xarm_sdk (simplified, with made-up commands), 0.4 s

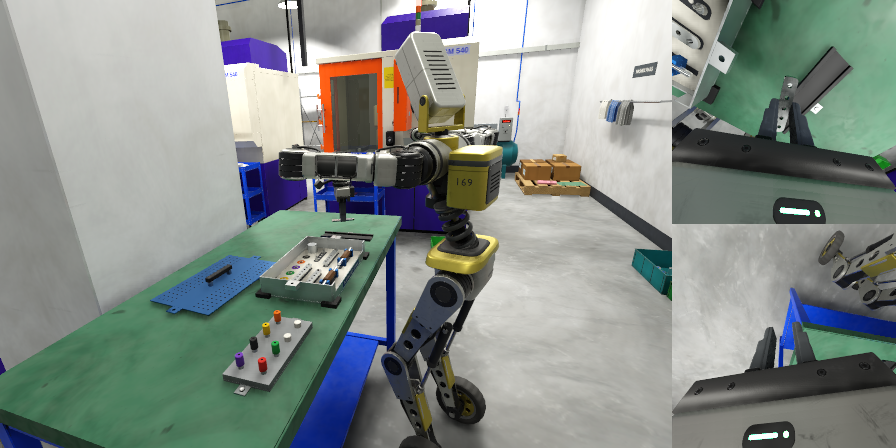R 300 -385 147, 0 0 -100, -68 73 0, 24. L 366 88 98, 0 0 -100, 69 -73 1, 16. Base. Camera -376 1051 478, 60 -74 -32, -79 -61 -5
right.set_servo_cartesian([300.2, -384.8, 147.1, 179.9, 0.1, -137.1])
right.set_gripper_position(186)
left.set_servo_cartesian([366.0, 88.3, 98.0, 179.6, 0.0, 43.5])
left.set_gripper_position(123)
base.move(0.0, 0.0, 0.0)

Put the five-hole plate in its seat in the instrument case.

right.set_servo_cartesian([300.2, -384.8, 147.2, 179.9, 0.1, -137.1])
left.set_servo_cartesian([346.6, 182.5, 97.6, 179.6, 0.0, 79.4])
left.set_gripper_position(2)
